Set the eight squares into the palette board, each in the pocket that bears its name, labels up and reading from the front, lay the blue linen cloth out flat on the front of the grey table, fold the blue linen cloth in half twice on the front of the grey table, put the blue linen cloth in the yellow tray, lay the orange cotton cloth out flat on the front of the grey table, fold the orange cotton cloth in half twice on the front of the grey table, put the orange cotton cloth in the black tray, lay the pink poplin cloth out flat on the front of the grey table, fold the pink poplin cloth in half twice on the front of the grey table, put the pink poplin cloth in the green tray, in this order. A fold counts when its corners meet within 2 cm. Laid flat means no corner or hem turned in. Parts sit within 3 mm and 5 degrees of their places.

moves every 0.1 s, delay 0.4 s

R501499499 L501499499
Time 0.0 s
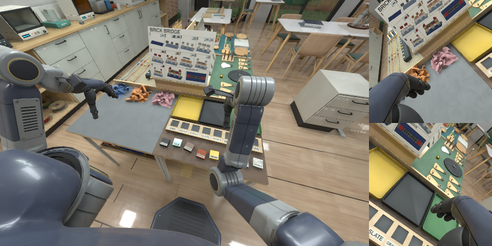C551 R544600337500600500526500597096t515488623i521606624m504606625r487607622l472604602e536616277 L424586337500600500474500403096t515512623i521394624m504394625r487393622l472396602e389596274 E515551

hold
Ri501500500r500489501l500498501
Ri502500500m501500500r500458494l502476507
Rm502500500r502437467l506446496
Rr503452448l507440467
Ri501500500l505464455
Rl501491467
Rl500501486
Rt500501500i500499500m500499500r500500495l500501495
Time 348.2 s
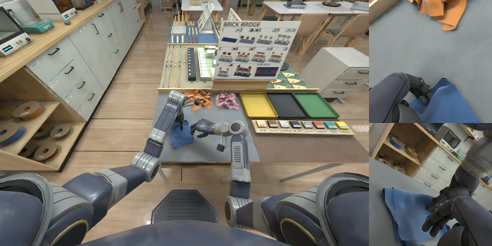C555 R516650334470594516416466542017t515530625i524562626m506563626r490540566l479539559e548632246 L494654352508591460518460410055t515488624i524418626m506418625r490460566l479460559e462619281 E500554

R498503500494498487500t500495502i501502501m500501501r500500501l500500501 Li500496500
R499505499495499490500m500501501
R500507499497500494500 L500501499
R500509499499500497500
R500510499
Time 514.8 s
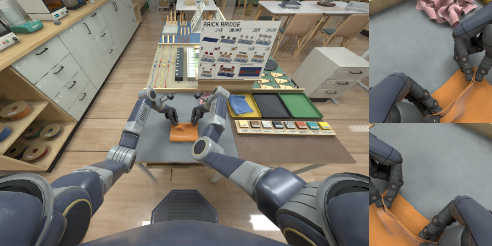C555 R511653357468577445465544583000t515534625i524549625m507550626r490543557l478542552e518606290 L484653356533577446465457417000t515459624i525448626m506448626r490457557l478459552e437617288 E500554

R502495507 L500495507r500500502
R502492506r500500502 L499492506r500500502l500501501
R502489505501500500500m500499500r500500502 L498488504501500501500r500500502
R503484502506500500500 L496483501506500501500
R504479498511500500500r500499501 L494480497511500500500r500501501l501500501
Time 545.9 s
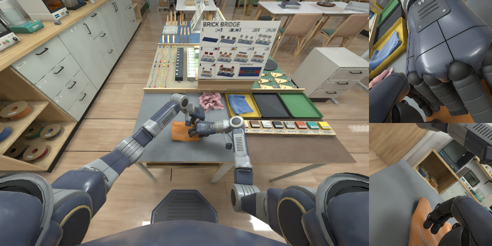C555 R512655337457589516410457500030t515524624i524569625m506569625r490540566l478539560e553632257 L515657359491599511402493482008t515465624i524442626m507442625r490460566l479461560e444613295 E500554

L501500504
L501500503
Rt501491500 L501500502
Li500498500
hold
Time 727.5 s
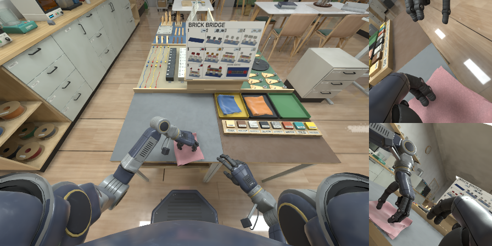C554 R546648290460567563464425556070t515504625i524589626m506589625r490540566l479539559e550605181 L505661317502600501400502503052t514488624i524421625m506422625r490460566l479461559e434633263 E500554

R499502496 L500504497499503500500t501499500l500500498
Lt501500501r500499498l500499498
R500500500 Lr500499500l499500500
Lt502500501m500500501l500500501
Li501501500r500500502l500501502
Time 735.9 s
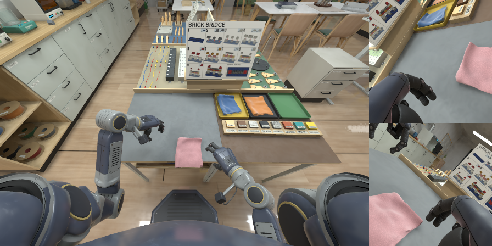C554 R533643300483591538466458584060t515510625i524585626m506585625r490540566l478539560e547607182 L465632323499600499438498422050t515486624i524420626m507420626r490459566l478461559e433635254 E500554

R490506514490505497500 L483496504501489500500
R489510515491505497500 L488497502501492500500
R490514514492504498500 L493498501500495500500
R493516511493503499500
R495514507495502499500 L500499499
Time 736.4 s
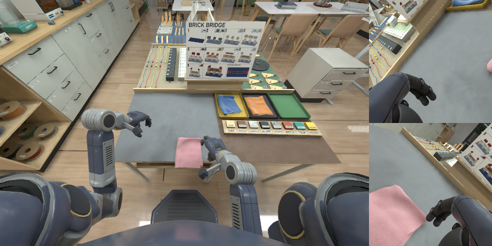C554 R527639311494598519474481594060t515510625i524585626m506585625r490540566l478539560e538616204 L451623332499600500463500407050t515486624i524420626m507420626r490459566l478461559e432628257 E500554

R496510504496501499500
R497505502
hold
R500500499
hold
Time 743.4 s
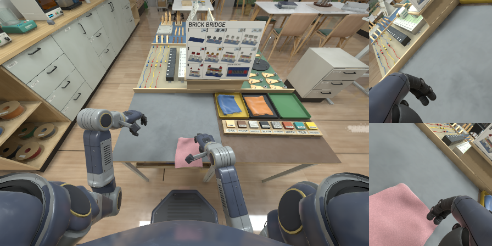C554 R521652314497600508477491597065t515508624i524587625m507588625r490541565l479539558e543631213 L448629329500600500470500404050t515486624i524420626m507420626r490459566l478461559e432634254 E500554

R502496482513494505500
R501498483512494505500
R500500484512494506500
R499501484512495506500
R499502484512495506500
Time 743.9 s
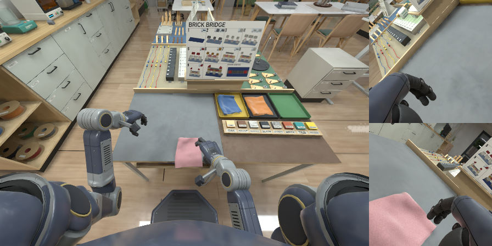C554 R522648305488595530467468589070t515504624i524589625m507590625r490541566l479539560e544617191 L448629329500600500470500404050t515486624i524420626m507420626r490459566l478461559e432634254 E500554

R499504485511495505500
R500506487511495505500
R498508489512495506500
R497516491512496506500
R497524492512498506500
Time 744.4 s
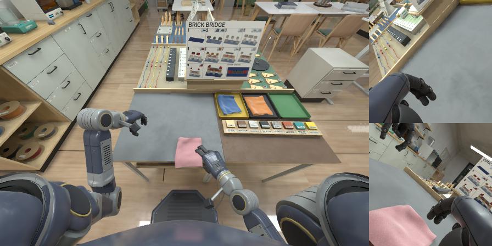C554 R522647297474584548463445575070t515504624i524589625m507590625r490541566l479539560e578605185 L448629329500600500470500404050t515486624i524420626m507420626r490459566l478461559e432634254 E500554

R497526493511500506500
R497524495509500505500
R497519496506500504500
R497513497504500503500
R498507498
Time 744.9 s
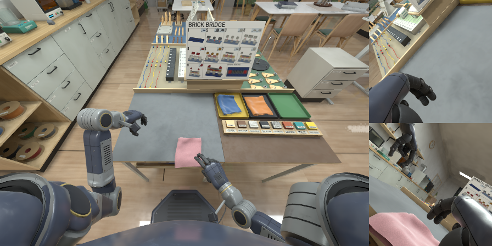C554 R520655292462568562464427558070t515504624i524589625m507590625r490541566l479539560e604603204 L448629329500600500470500404050t515486624i524420626m507420626r490459566l478461559e431634254 E500554

R499503499501500500500
hold
hold
R499500501
R499501503501500501500
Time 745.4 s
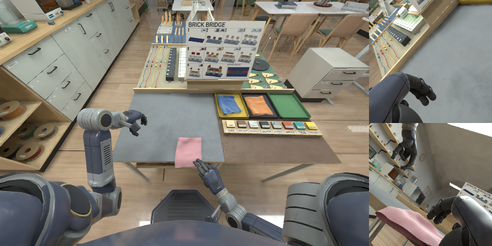C554 R519663291457558569470419550070t515504624i524589625m507590625r490541566l479539560e602610211 L448629329500600500470500404050t515486624i524420626m507420626r490459566l478461559e431634254 E500554

R498501505502500502500
R497501507503500501500
R496502507503500501500
R495501507503500502500
R496501508503500502500
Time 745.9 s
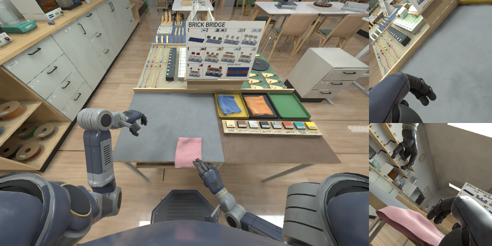C554 R519664292457557570470418549070t515504624i524589625m507590625r490541566l479539560e602611211 L448629329500600500470500404050t515486624i524420626m507420626r490459566l478461559e431634254 E500554

R496500509503500502500
R496500508503500502500
R496497508503500502500
R498495506504500502500
R498492504504500502500
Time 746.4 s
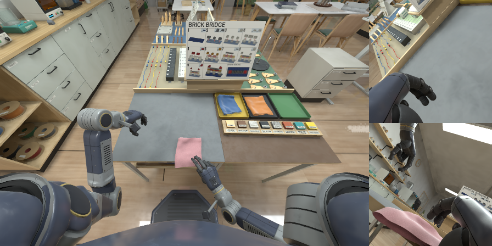C554 R517664296455552573473415544070t515504624i524589625m507590625r490541566l479539560e599615215 L448629329500600500470500404050t515486624i524420626m507420626r490459566l478461559e431634254 E500554

R499491500
R499490498
R499489496
R499489496
R499489498
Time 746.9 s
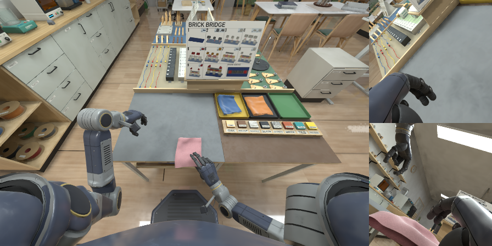C554 R515662301453546576476411539070t515504624i524589625m507590625r490541566l479539560e597618217 L448629329500600500470500404050t515486624i524420626m507420626r490459566l478461559e431634254 E500554

R499489500
R500490501
R500490502
R500492504
R500494506
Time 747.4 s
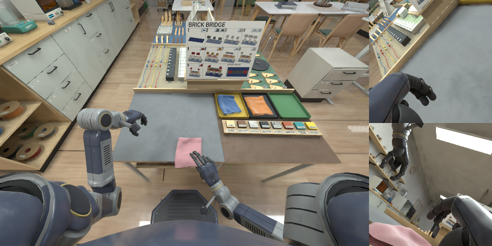C554 R514657300453545576476411539070t515504624i524589625m507590625r490541566l479539560e599616215 L448629329500600500470500404050t515486624i524420626m507420626r490459566l478461559e431634254 E500554

R500495507
R500497508
R500498507
R501499505
hold
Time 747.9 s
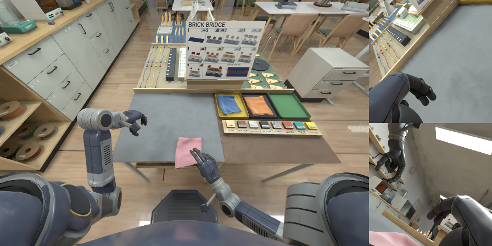C554 R514652302453545576476411539070t515504624i524589625m507590625r490541566l479539560e599615214 L448629329500600500470500404050t515486624i524420626m507420626r490459566l478461559e431634254 E500554

hold
hold
R499500500498501499500t500506500i500494500m500495500
R499501500496500497500e502498499
R500502500495500497500t500506500i500494500m500495500
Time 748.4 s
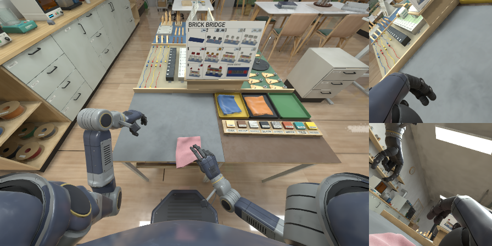C554 R515651305453545576476411539070t515504624i524589625m507590625r490541566l479539560e599616215 L448629329500600500470500404050t515486624i524420626m507420626r490459566l478461559e431634254 E500554

R500502500494500497500t500505500i500495500m500495500
R500502500494500496500t500504500i500495500m500495500
R500502500494500496500t500504500i500495500m500495500
R500502500495500497500t500504500i500495500m500495500
R499502500495500497500t500504500i500495500m500495500
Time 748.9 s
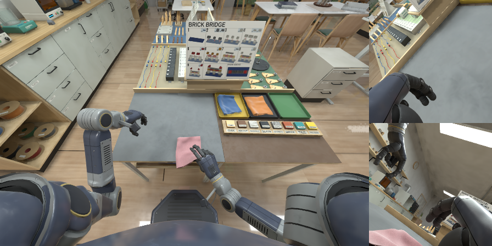C554 R514652306455552573473414544058t515510624i524582625m507584625r490541566l479539560e599615214 L448629329500600500470500404050t515486624i524420626m507420626r490459566l478461559e431634254 E500554

R499502500495500497500t500504500i500495500m500495500
R499502500494500496500t500504500i500496500m500495500
R499501499494500496500t500504500i500496500m500495500
R500501499495500497500t500504500i500496500m500495500
R501502498t500504500i500496500m500495500
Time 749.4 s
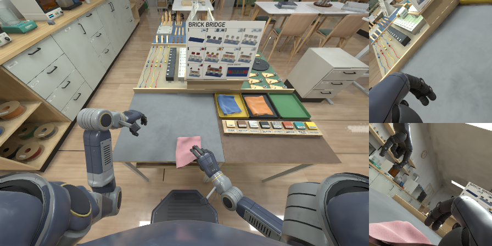C554 R514654306459562567468422553043t515517624i524574625m506576625r490541566l479539560e598614211 L448629329500600500470500404050t515486624i524420626m507420626r490459566l478461559e431634254 E500554

R502502498t500504500i500496500m500495500
R502502497t500504500i500496500m500495500
R502502498t500504500i500496500m500495500
R501501498t500504500i500496500m500495500
R501501497t499505500i500496500m500495500
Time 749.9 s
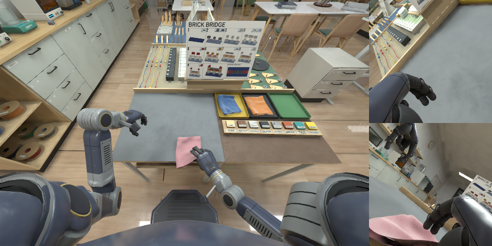C554 R515656306462569562464428559030t515523624i523568625m506568625r490541566l479539560e595614207 L448629329500600500470500404050t515486624i524420626m507420626r490459566l478461559e431634254 E500554

R501502497t499505500i500496500m500495500
R500503497t500505500i500495500m500495500
R500502497t500505500i500495500m500495500
R501501497t500505500i500495500m500495500
R501502497t500505500i500495500m500495500
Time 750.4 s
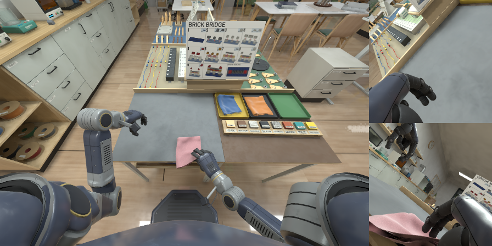C554 R515657305462569562464428559016t515529624i524561625m506559625r490541566l479539560e596614207 L448629329500600500470500404050t515486624i524420626m507420626r490459566l478461559e431634254 E500554

R500502497t500505500i500495500m500495500
Rt500505500i500495500m500494500
Rt500507499i500494499
Rt500506499i499497499m499497499
Rt501513497i498494498m499494497r500500499l500500499
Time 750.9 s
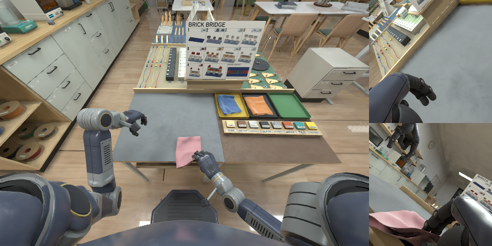C554 R516658303462569562464428559003t515536625i524554626m507552626r490541566l479539560e597613208 L448629329500600500470500404050t515486624i524420626m507420626r490459566l478461559e431634254 E500554

Rt501519494i498493497m499491495r500500497l501500497
Rt502522493i498492497m499489494
Rr500500497l501501497
Ri497492497r500500497
Rr500500497l500500498
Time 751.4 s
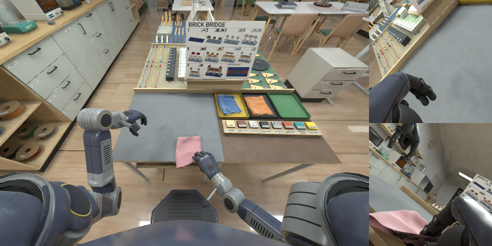C554 R516658303462569562464428559001t515535626i524550626m507551627r490541566l478539559e597613208 L448629329500600500470500404050t515486624i524420626m507420626r490459566l478461559e431634254 E500554

Ri498492497r500500497l500500498
Rr500500497l500500498
Rl500501498
Rr500501497l500501498
Rt502523492l500501498
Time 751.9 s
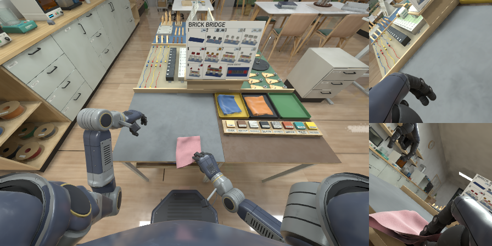C554 R516658303462569562464428559000t515535626i523549625m508550627r490540561l479540555e597613208 L448629329500600500470500404050t515486624i524420626m507420626r490459566l478461559e431634254 E500554

Rt502528490i496490496m497487493
Rt502529489i496489495m497486492r499501499l500501499
R501497499499500499500
R501492499r499502499
R501487500499500499500
R500483500498500499500
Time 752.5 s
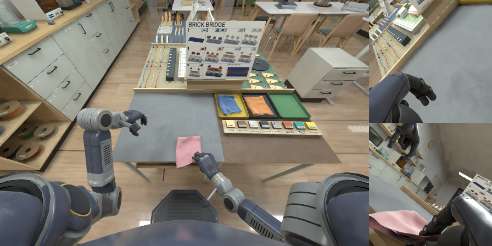C554 R516658303462569562464428559000t514535626i524549625m505551627r490541557l478541551e597613208 L448629329500600500470500404050t515486624i524420626m507420626r490459566l478461559e431634254 E500554

R499478502497500499500
R497475505497500498500
R496474507496500497500
R495474510496501498500
R496473510496501498500
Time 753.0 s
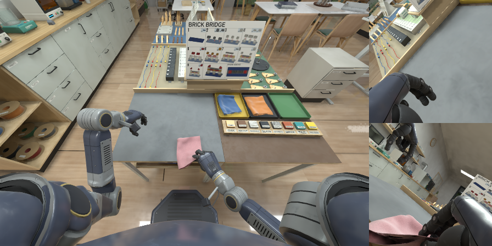C554 R516652304464572559463430561000t514535626i525549625m504550627r490543556l478542551e595612204 L448629329500600500470500404050t515486624i524420626m507420626r490459566l478461559e431634254 E500554

R496473510496500498500e450513492
R497474511496500498500
R498476512497500498500
R500477513497501498500
R501477514496501498500
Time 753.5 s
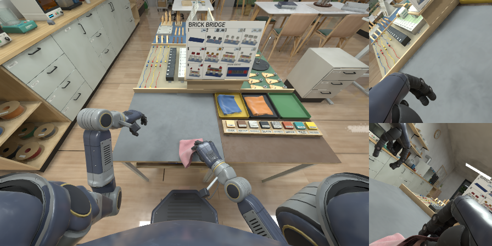C554 R514638308468578554461437567000t514535626i525549625m504550627r490543556l478542551e577616194 L448629329500600500470500404050t515486624i524420626m507420626r490459566l478461559e431634254 E500554

R502478515496501498500
R502480517497501498500
R502481518497500499500
R502481518497500499500
R502482517497501498500
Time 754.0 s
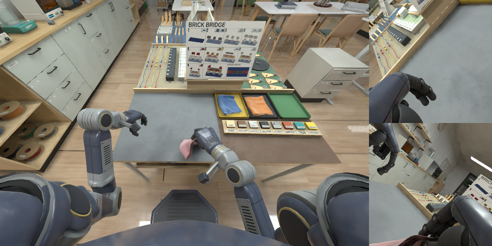C554 R514626316472582549459443571000t514535626i525549625m504550627r490543556l478542551e558625201 L448629329500600500470500404050t515486624i524420626m507420626r490459566l478461559e432634254 E500554

R502482517497501498500
R503483518497501498500
R506484520498501498500
R508486521498501499500
R509488522
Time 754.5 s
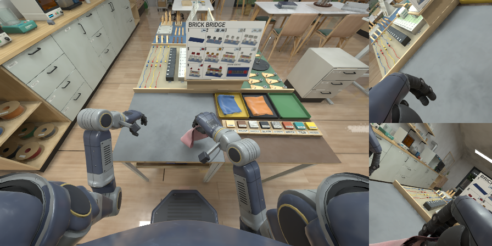C554 R515616326475586544458449575000t514535626i525549625m504550627r490543556l478542551e555635226 L448629329500600500470500404050t515486624i524420626m507420626r490459566l478461559e432634254 E500554

R511489521499500499500
R513491520499500499500
R513491519499500499500
R511492517499500499500
R509493514
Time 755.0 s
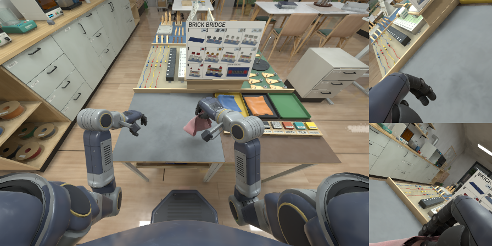C554 R518609337478588541458453578000t514535626i525549625m504550627r490543556l478542551e555637250 L448629329500600500470500404050t515486624i524420626m507420626r490459566l478461559e432634254 E500554

R506495511499500500500
R503497506
R502498502
hold
hold
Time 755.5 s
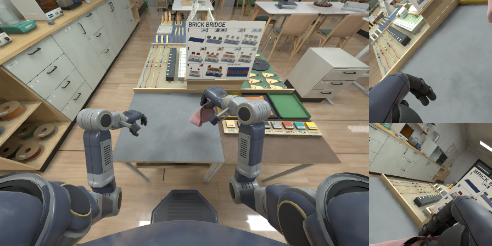C554 R524605347479590539457456579000t514535626i525549625m504550627r490543556l478542551e557634264 L448629329500600500470500404050t515486624i524420626m507420626r490459566l478461559e432634254 E500554

hold
hold
hold
hold
hold
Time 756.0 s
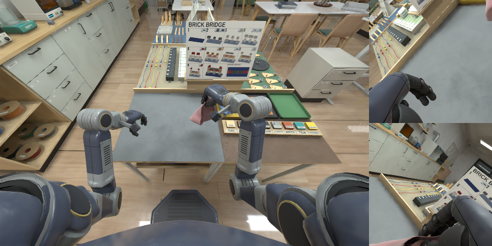C554 R525604348479590539457456579000t514535626i525549625m504550627r490543556l478542551e557633266 L448629329500600500470500404050t515486624i524420626m507420626r490459566l478461559e432634254 E500554

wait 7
B500499500
B500493500
B500484500
B500475500
B500466500
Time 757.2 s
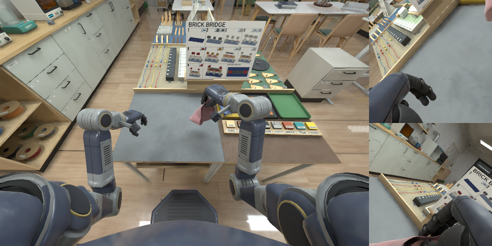C554 R525604348479590539457456579000t514535626i525549625m504550627r490543556l478542551e557633266 L448629329500600500470500404050t515486624i524420626m507420626r490459566l478461559e432634254 E500554

R503500499 B500458500
B500451500
B500445500
B500440500
B500436500
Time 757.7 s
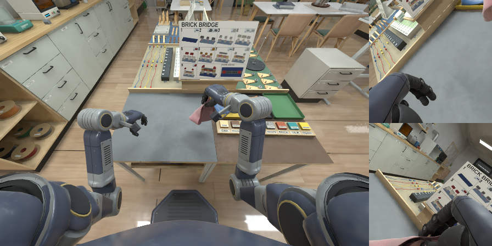C555 R526602347479590539457456579000t514535626i525549625m504550627r490543556l478542551e556630265 L449626327500600500470500404050t515486624i524420626m507420626r490459566l478461559e431632252 E500554

B500433500
B500431500
B500431500
B500433499
B500435499
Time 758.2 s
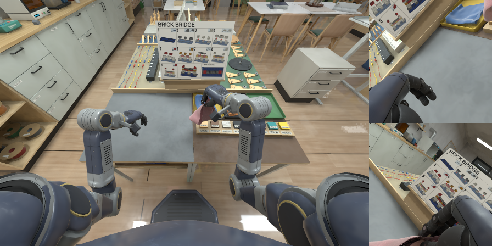C554 R528599351479590539457456579000t514535626i525549625m504550627r490543556l478542551e557628269 L451624332500600500470500404050t515486624i524420626m507420626r490459566l478461559e432629256 E500554

B500438500
B500443500
B500450500
B500457500
B500464500
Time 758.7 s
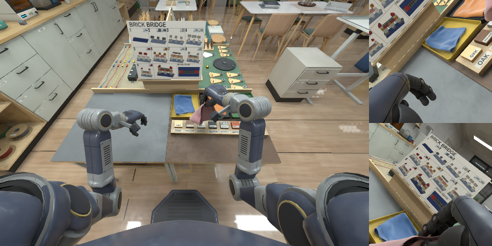C555 R526600350479590539457456579000t514535626i525549625m504550627r490543556l478542551e554628268 L449624331500600500471500404050t515486624i524420626m507420626r490459566l478461559e429630256 E500554

B500472500
B500481500
B500491500
hold
hold
